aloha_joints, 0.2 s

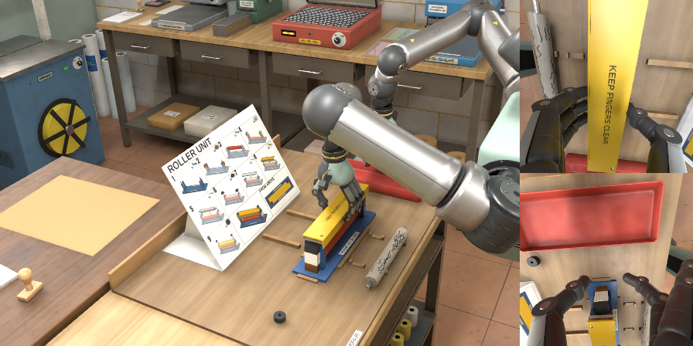R joints 128 45 -123 119 -73 20 -21, 468 -241 991, 0 0 -100, -100 -1 0, 48, tips 0 -33 145, 23 102 130, 0 32 147, -23 103 129. L joints 118 8 -114 98 -67 28 -1, 484 1 974, -7 0 -100, 100 0 -7, 48, tips 0 34 144, 23 -31 147, 0 -31 147, -23 -31 147. Torso joints 700. Base. Camera -54 1201 1825, 47 -73 -49, -86 -51 -5
[2.059, 0.148, -1.987, 1.715, -1.164, 0.493, -0.013, 0.38, 0.000, 0.034, 0.144, 0.023, -0.031, 0.147, 0.000, -0.031, 0.147, -0.023, -0.031, 0.147, 2.232, 0.781, -2.148, 2.075, -1.277, 0.356, -0.364, 0.38, 0.000, -0.033, 0.145, 0.023, 0.102, 0.130, 0.000, 0.032, 0.147, -0.023, 0.103, 0.129, 0.700, 0.000, 0.000, 0.000]

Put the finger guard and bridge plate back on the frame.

[2.052, 0.147, -1.989, 1.718, -1.160, 0.485, -0.010, 0.26, 0.000, 0.008, 0.137, 0.023, -0.016, 0.143, 0.000, -0.016, 0.143, -0.023, -0.016, 0.144, 2.232, 0.782, -2.148, 2.076, -1.277, 0.356, -0.364, 0.38, 0.000, -0.033, 0.145, 0.023, 0.103, 0.130, 0.000, 0.032, 0.147, -0.023, 0.103, 0.129, 0.700, 0.000, 0.000, 0.000]
